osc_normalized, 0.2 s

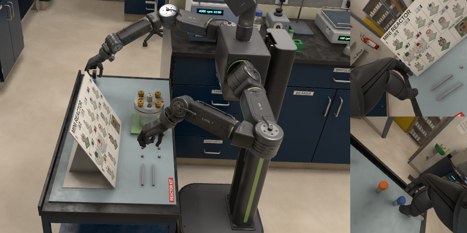R 682 -282 100, -1 -1 -100, 100 1 -1, 33, tips 13 16 104, 20 62 105, 5 62 105, -8 34 55, -18 33 50. L 409 371 206, 0 0 -100, -100 0 0, 33, tips 12 -17 104, 20 -62 106, 5 -62 105, -8 -34 55, -18 -33 50. Base. Camera 452 1534 1146, -8 -82 -57, -100 4 8

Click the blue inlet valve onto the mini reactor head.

[0.010, -0.015, -0.006, 0.000, 0.000, 0.000, 0.17, 0.000, 0.000, 0.000, 0.000, 0.000, 0.000, 0.000, 0.000, 0.000, 0.000, 0.000, 0.000, 0.000, 0.000, 0.000, 0.000, 0.000, 0.000, 0.000, 0.000, 0.000, 0.20, 0.000, 0.000, 0.000, 0.000, 0.000, 0.000, 0.000, 0.000, 0.000, 0.000, 0.000, 0.000, 0.000, 0.000, 0.000, 0.000, 0.000, 0.000]
